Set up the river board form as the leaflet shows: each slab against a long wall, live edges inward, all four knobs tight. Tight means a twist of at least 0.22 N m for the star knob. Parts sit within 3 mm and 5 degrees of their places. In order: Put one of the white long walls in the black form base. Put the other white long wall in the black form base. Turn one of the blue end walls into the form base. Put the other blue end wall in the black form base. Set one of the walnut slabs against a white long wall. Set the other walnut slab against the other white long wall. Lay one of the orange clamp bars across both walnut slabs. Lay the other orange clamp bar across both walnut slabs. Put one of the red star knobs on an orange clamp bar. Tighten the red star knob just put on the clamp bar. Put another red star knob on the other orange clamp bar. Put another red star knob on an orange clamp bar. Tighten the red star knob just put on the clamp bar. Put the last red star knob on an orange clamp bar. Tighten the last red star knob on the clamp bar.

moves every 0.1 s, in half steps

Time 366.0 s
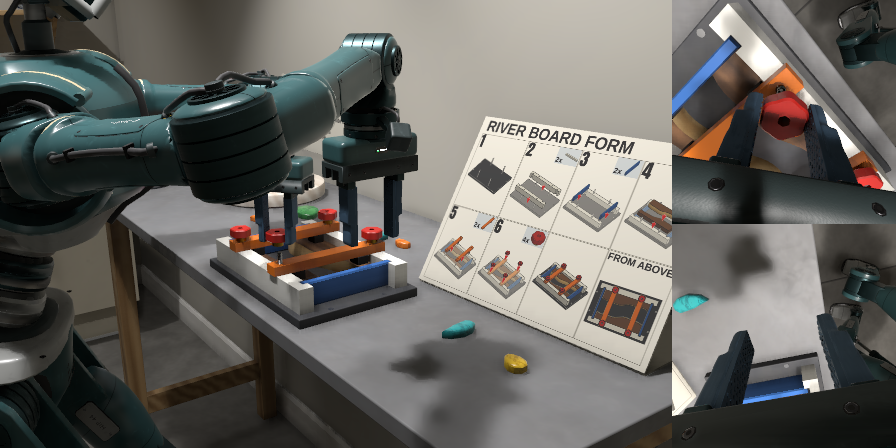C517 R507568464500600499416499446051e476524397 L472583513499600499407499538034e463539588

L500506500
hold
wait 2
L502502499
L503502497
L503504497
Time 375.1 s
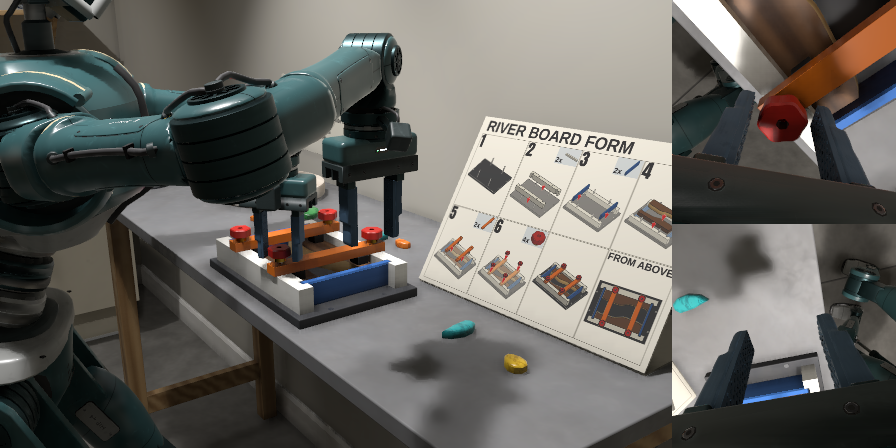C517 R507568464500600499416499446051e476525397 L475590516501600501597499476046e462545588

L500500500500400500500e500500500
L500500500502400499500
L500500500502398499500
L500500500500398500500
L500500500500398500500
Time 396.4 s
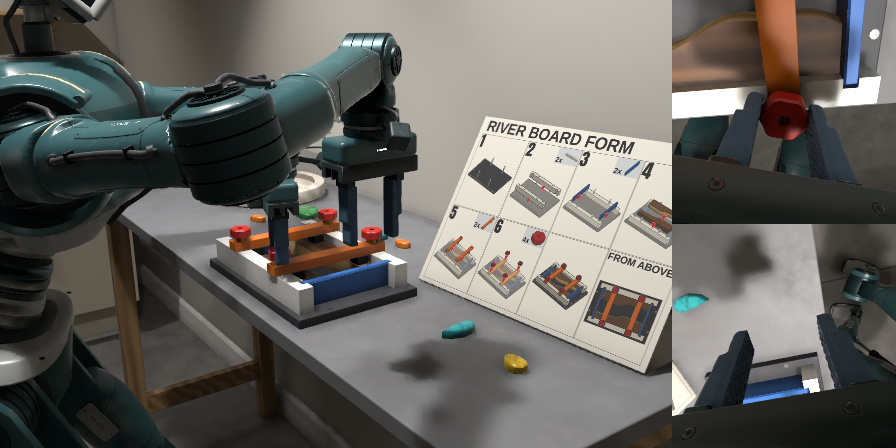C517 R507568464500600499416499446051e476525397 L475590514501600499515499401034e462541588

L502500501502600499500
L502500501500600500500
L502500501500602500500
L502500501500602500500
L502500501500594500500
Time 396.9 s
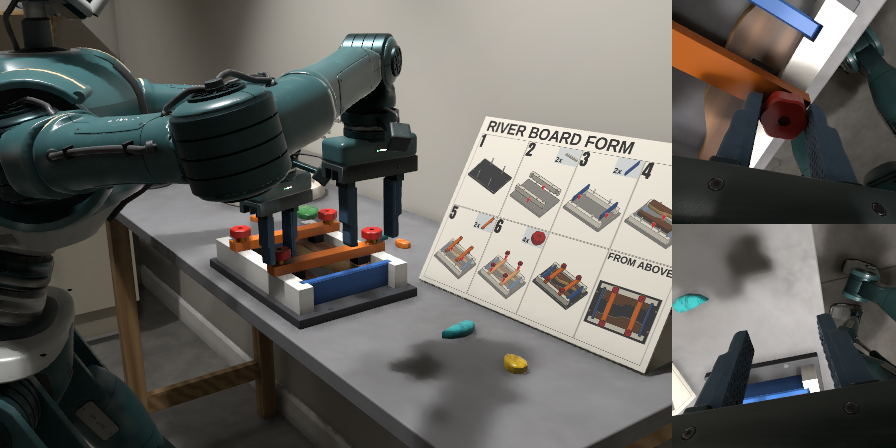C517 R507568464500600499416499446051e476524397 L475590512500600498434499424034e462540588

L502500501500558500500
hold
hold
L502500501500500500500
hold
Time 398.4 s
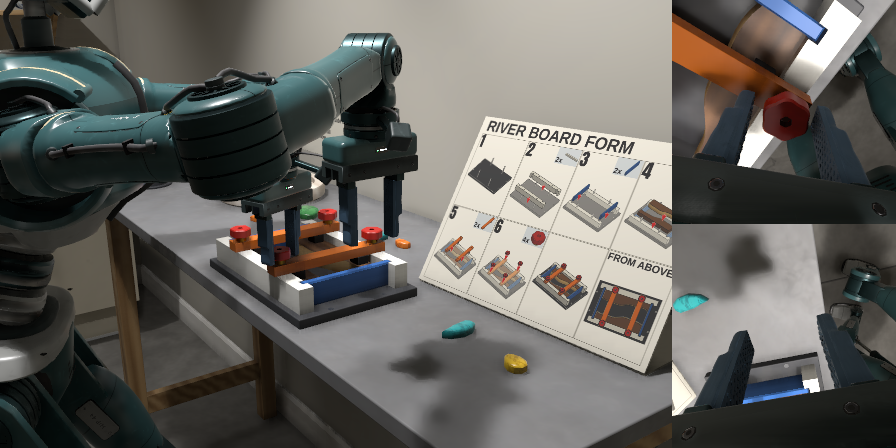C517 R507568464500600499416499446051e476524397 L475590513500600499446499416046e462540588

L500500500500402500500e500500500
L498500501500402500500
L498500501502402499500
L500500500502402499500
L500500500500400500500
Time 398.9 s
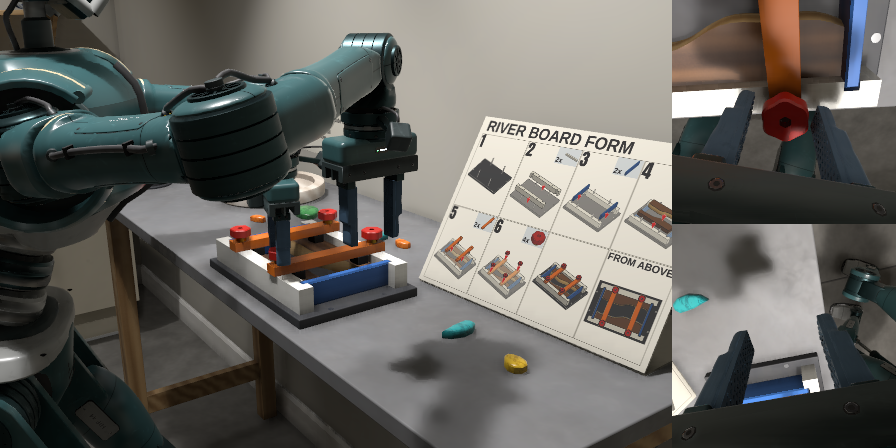C517 R507568464500600499416499446051e476524397 L476590514502600500535500407046e462541588

L500500500500402500500e500500500
L500502500500402500500
L500500500500402500500
L500500500500402500500
L500500500500402500500
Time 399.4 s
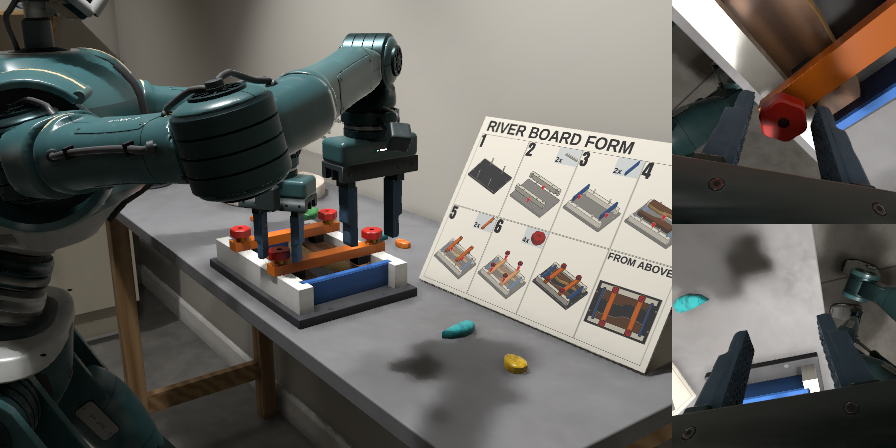C517 R507568464500600499416499446051e476524397 L475590516501600501596499473046e462542588

L500500500500402500500e500500500
L500500500500402500500
L500500500502402499500
L500500500502402499500
L500500500500402500500
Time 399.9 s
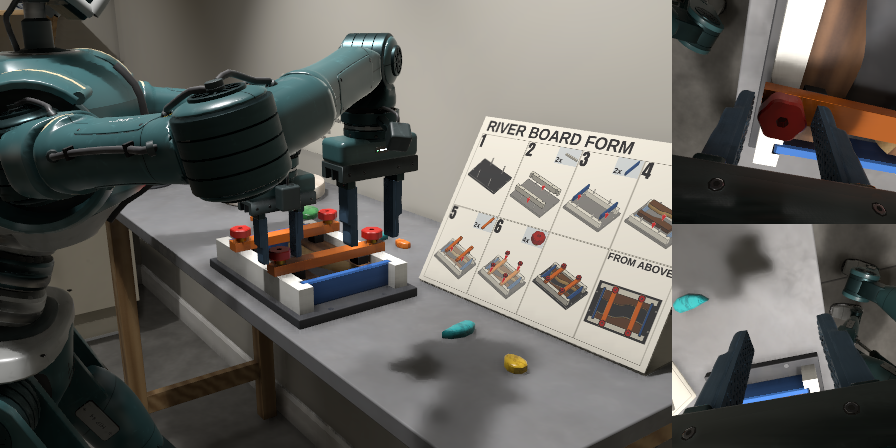C517 R507568464500600499416499446051e476524397 L473590516500600502579499562046e462543588

L500500500500402500500e500502500
L500502500500402500500
L499500498499400498500
L499500498499402498500
L500500500500410500500
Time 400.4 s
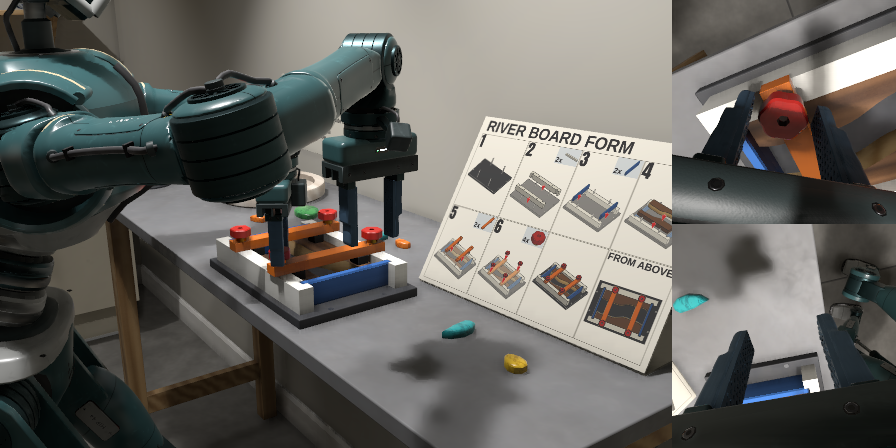C517 R507568464500600499416499446051e476524397 L472590514499600501497499600046e462545588

L500500500500442500500
hold
hold
hold
L500500500500500500494
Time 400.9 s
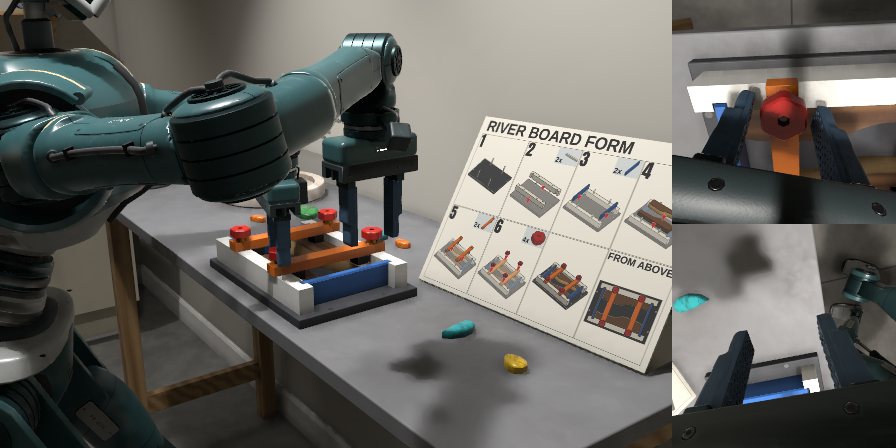C517 R507568464500600499416499446051e476524397 L472590514499600501471499596046e462546587

hold
hold
L500500500500500500494
hold
L500500500500500500494
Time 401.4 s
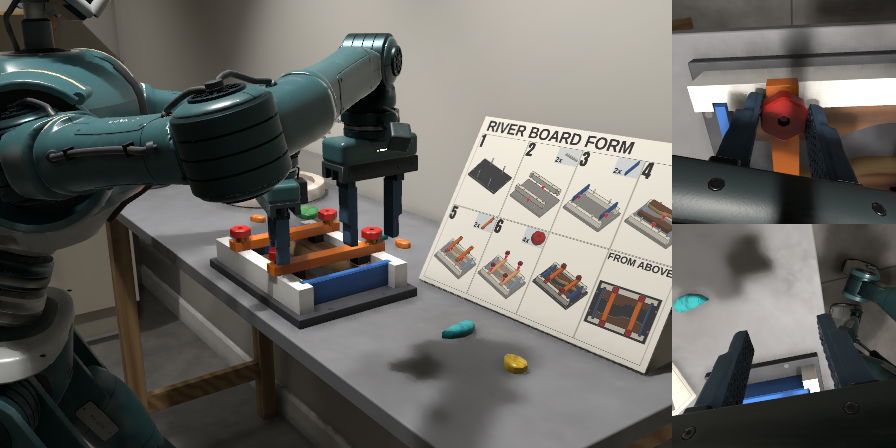C517 R507568464500600499416499446051e476524397 L472590514499600501471499596034e462546587

hold
L500500500500500500494
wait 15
L500500500500508500500
L500500500500520500500
L500500500500528500500
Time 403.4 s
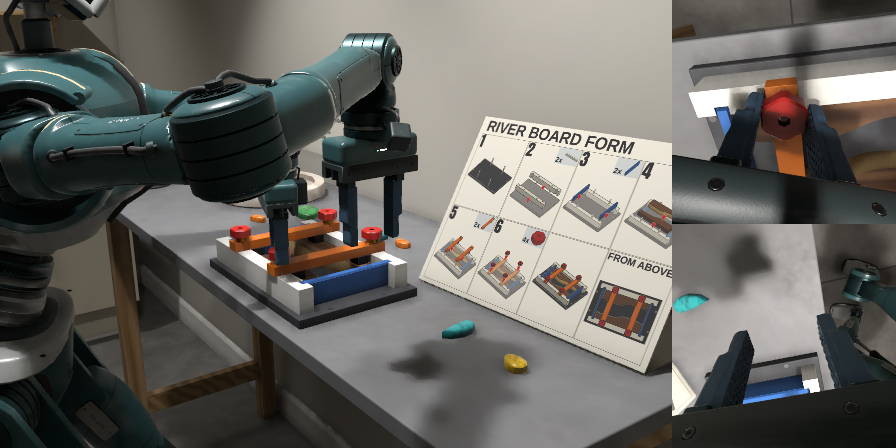C517 R507568464500600499416499446051e476524397 L472590514499600501481499598033e462545587

L499500502500530500500
L499500502500530500500
L500500500500530500500
L500500500501532502500
L500500500501532502500
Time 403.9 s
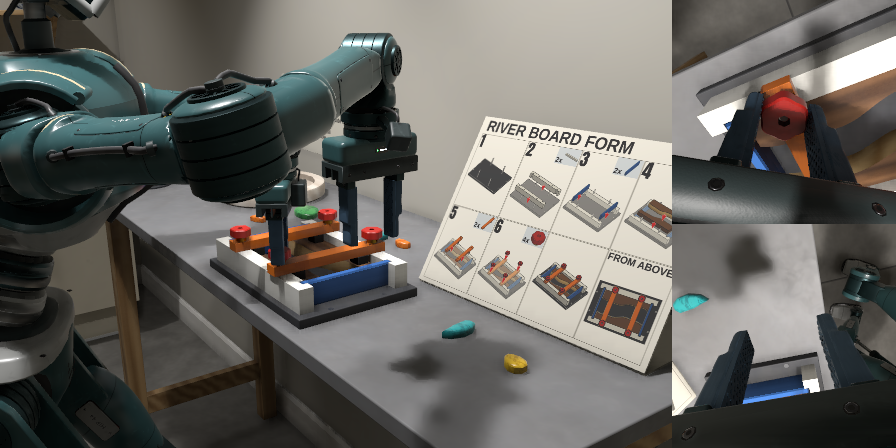C517 R507568464500600499416499446051e476524397 L472590515499600501507499600033e462545587

L500500500500530500500
L500500500500530500500
L500500500500530500500
L500500500500530500500
L500500500500530500500
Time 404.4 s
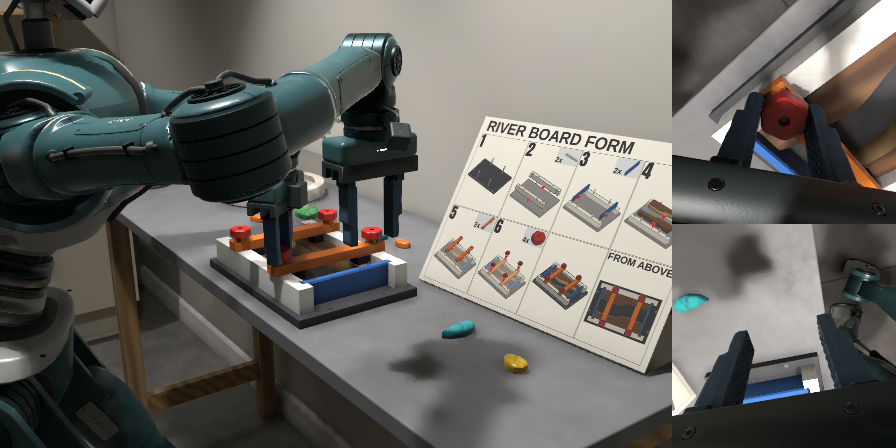C517 R507568464500600499416499446051e476524397 L473590515499600502538499592033e462545587

L500500500500530500500
L500500500500530500500
L500500500500530500500
L500500500500530500500
L500500500500530500500
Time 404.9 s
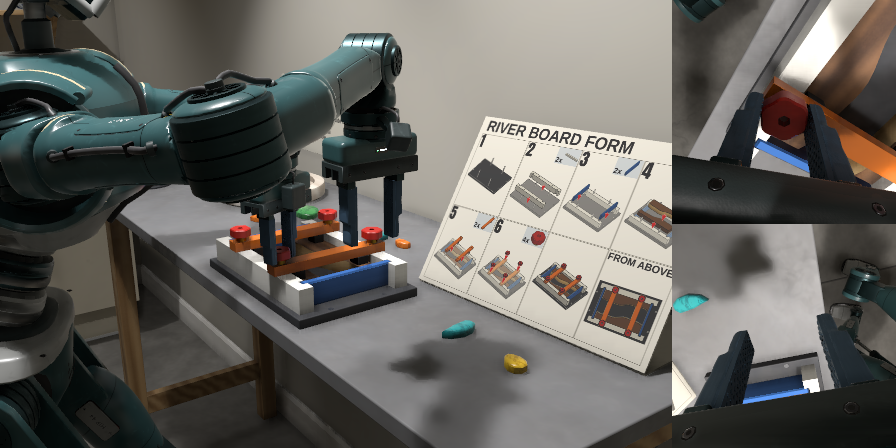C517 R507568464500600499416499446051e476524397 L473590515500600502561499579033e462544588

L500500500500524500500
hold
hold
hold
L500500500501516502500
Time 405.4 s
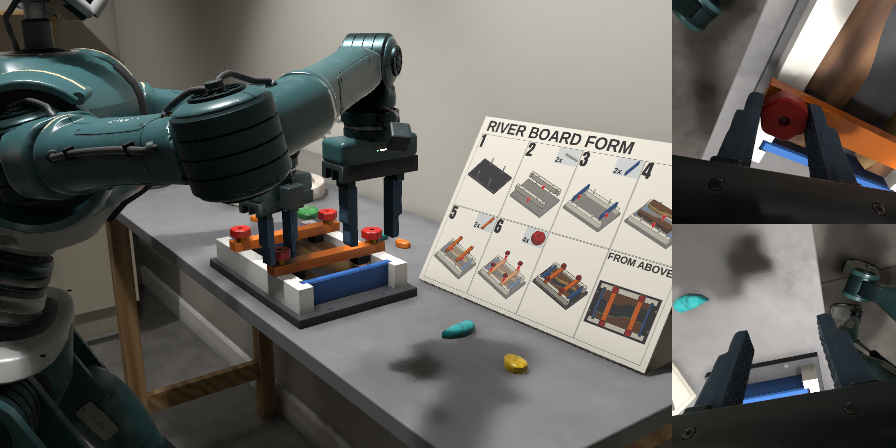C517 R507568464500600499416499446051e476524397 L473590515500600502569499573033e462544588

L500500500501546502500
L500500500500566500500
L500500500500572500500
L500500500500572500500
L500500500500572500500
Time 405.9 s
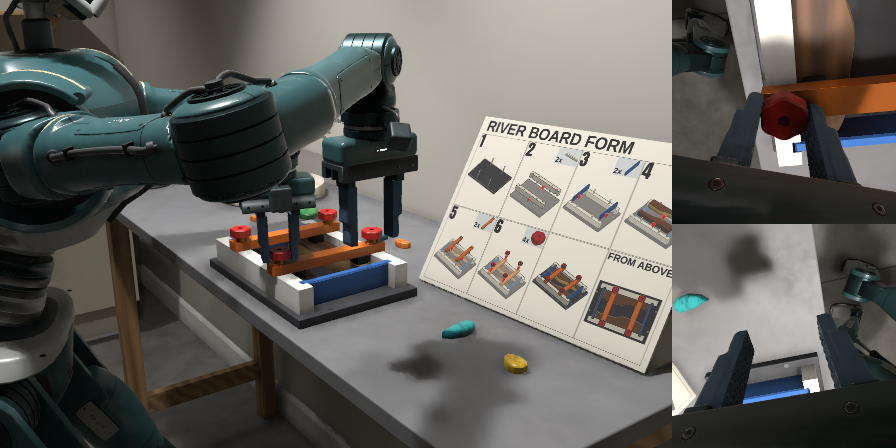C517 R507568464500600499416499446051e476524397 L474590515501600502599499517033e462544588

L500500500500572500500
L500500500501572502500
L500500500501572502500
L500500500500572500500
L501500502500572500500
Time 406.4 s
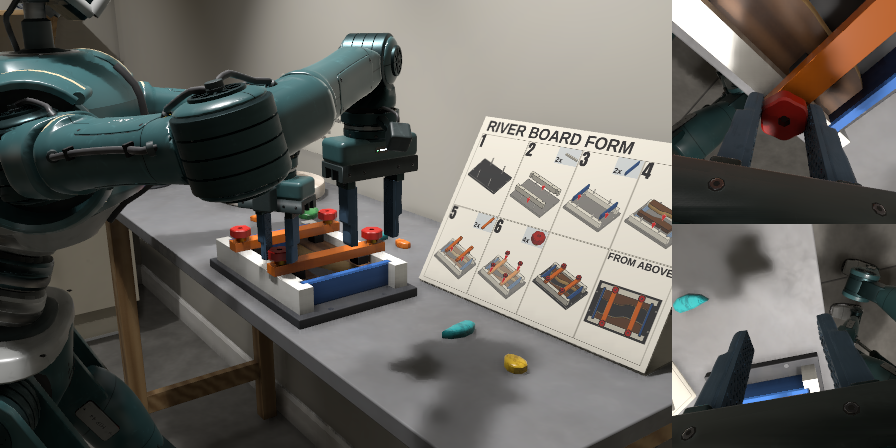C517 R507568464500600499416499446051e476524397 L475590515502600501587499450033e462543588

L501500502500572500500
L501500502501572502500
L500500500501572502500
L500500500500572500500
L500500500500572500500
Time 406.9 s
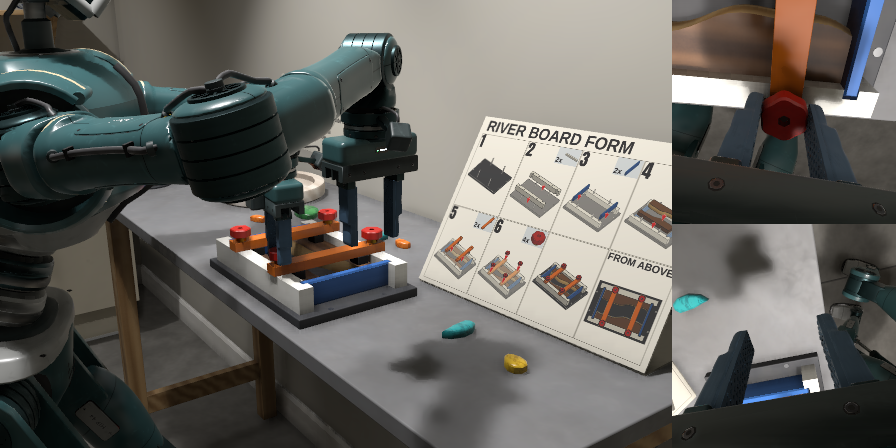C517 R507568464500600499416499446051e476524397 L475591514502600500535499406033e462543588

L500500500500572500500
L500500500500572500500
L500500500500574500500
L500500500500574500500
L500500500500572500500
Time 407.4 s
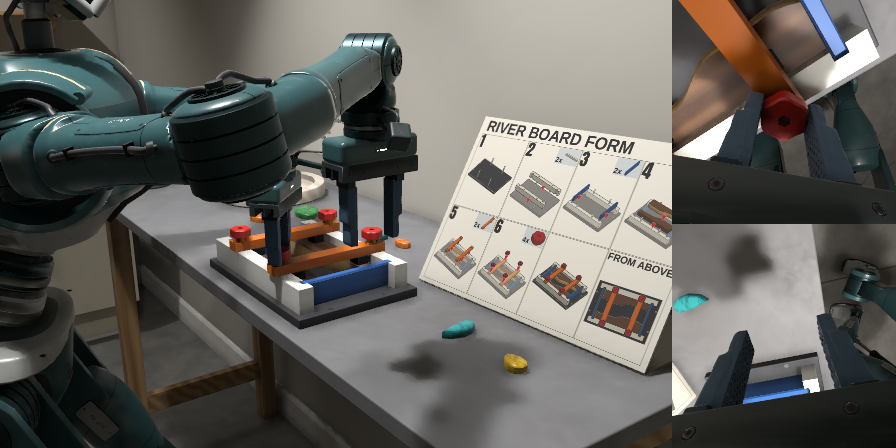C517 R507568464500600499416499446051e476524397 L475591513501600499474499403033e462542588

L500500500500572500500
L500500500500574500500
L500500500500574500500
L500500500500490500500
L500500500500460500504
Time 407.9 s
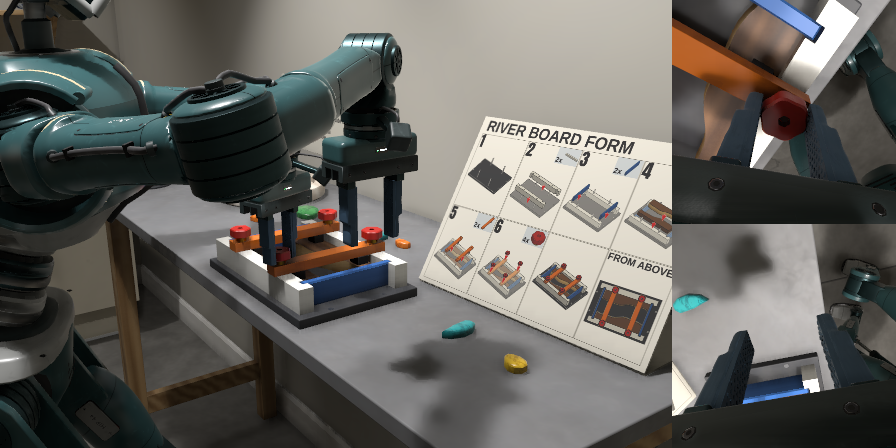C517 R507568464500600499416499446051e476524397 L475591513501600499440499420034e462542588

hold
L500500500500498500504
hold
L500500500500500500518
hold
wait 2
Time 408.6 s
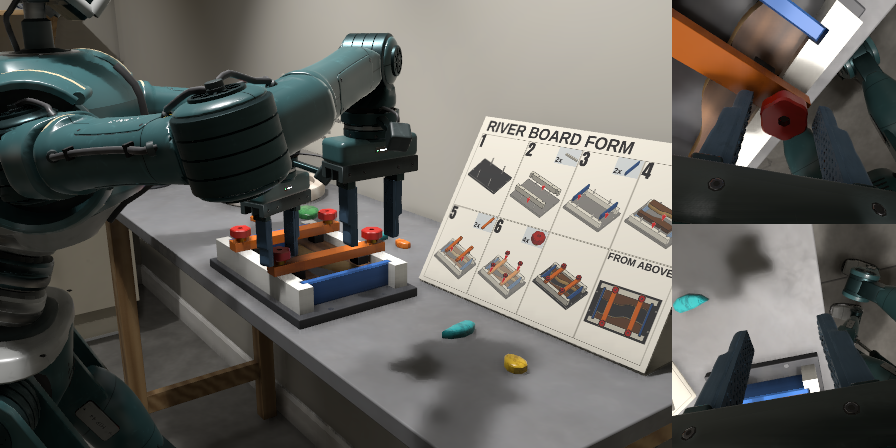C517 R507568464500600499416499446051e476524397 L475591513501600498441499420051e462542588

hold
hold
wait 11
L500500500500488500500
L500500500500464500500
L500500500500446500500
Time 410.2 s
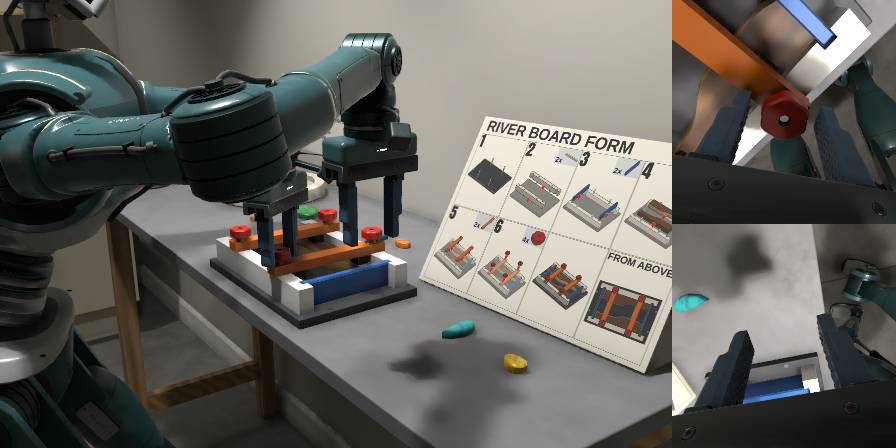C517 R507568464500600499416499446051e476524397 L475591513501600499456499410051e462542588

L500500500500440500500
L500500500500440500500
L502500499500440500500
L500500500500438500500
L500500500500440500500
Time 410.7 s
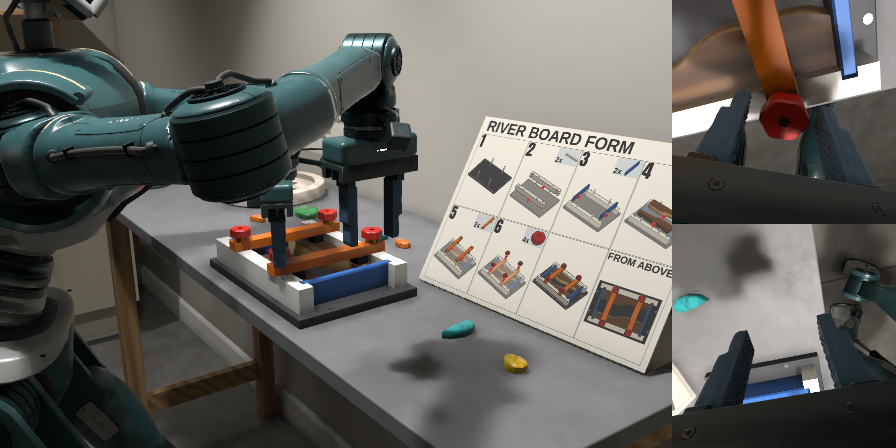C517 R507568464500600499416499446051e476524397 L475591514502600499513499401051e462544588

L500500500500440500500
L499500498500450500500
L499500498500476500500
L500500500
L500500500500500500500
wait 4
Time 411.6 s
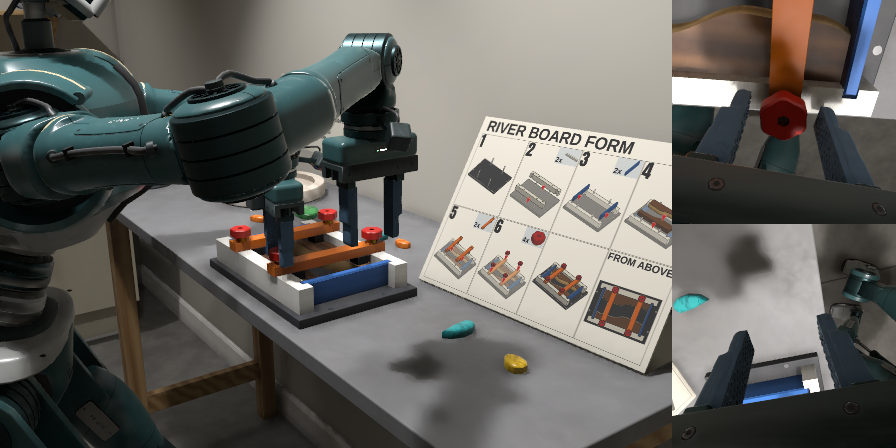C517 R507568464500600499416499446051e476524397 L475591514502600500540499408051e462545588

L500500500500500500494
hold
L500500500500500500494
L500500500500500500494
L500500500500500500494
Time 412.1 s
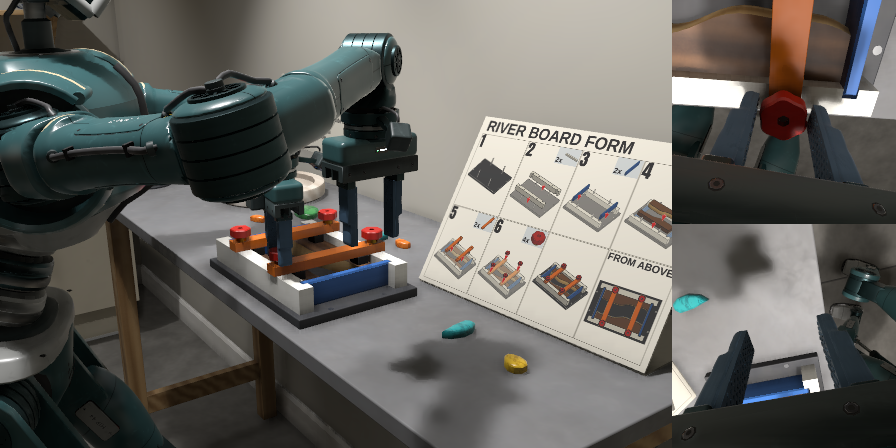C517 R507568464500600499416499446051e476524397 L475591514502600500540499408039e462545588

L500500500500500500494
L500500500500500500494
L500500500
L500500500500500500494
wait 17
L500500500500504500500
L500500500500512500500
L500500500500520500500
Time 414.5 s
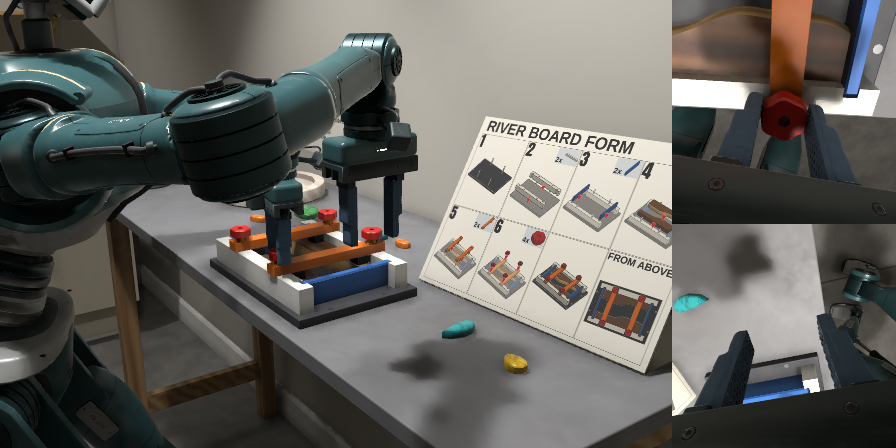C517 R507568464500600499416499446051e476524397 L475591514502600500537499407034e462545588

L500500500500500500500
hold
hold
hold
hold
L500500500500498500518
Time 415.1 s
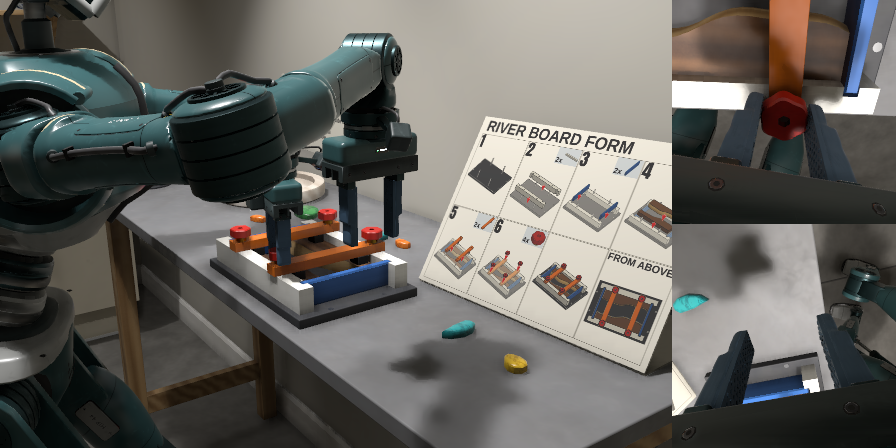C517 R507568464500600499416499446051e476524397 L475591514502600500537499407033e462545588

hold
hold
hold
hold
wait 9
L500500500500500500460
